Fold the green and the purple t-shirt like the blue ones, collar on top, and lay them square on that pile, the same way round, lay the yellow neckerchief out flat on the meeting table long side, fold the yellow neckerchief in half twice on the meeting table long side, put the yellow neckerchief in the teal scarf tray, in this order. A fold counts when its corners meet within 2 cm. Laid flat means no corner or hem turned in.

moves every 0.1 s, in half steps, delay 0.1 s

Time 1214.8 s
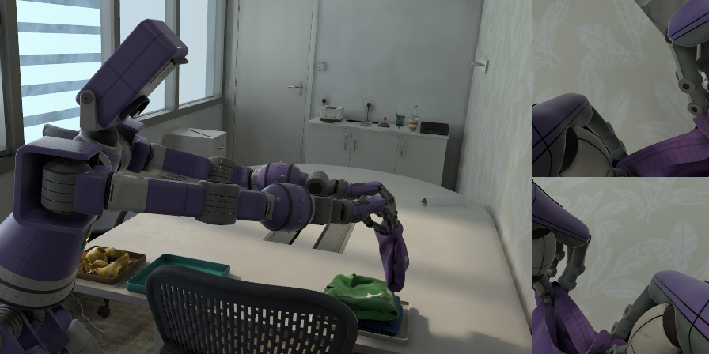C515 R590616590569570521567428520002t517536625i522552626m504554626r487547622e481588532 L596616616571570488432572513001t517462624i519444625m508446628r487452622e472600637

hold
hold
R500498500
hold
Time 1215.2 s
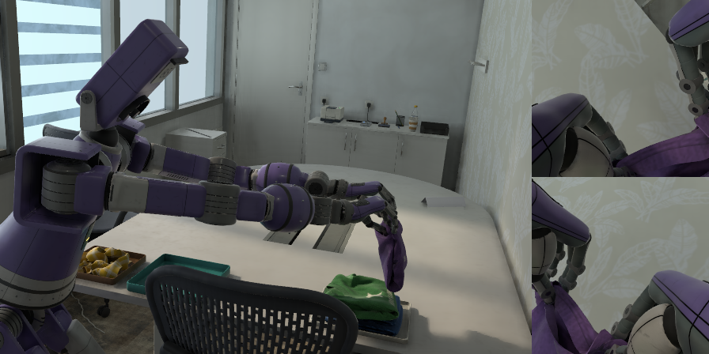C515 R590616590569570521567428520002t517536625i522552626m504554626r487547622e481588532 L596616616571570488432572513001t517462624i519444625m508446628r487452622e472600637

R500498500
hold
hold
hold
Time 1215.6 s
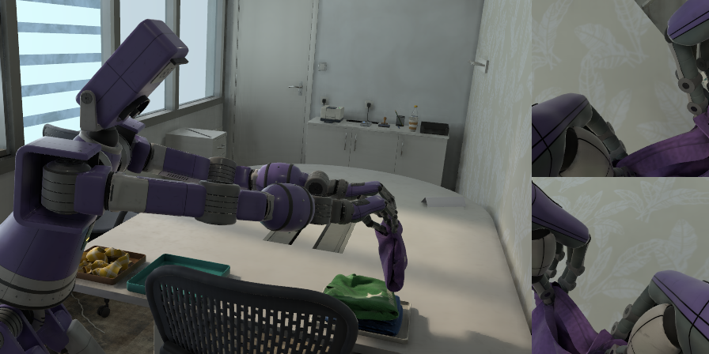C515 R590616590569570521567428520002t517536625i522552626m504554626r487547622e481588532 L596616616571570488432572513001t517462624i519444625m508446628r487452622e472600637

hold
hold
hold
hold
hold
